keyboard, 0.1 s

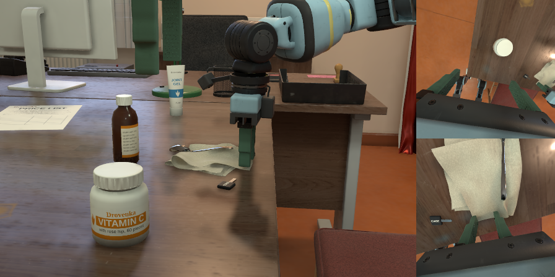R 73 262 836, 0 100 2, 23 -1 97, 36. L -47 46 491, 0 100 0, 11 0 99, 110. Camera 283, 0 26 96, 100 -1 0

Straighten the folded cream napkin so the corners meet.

R> f3 x1
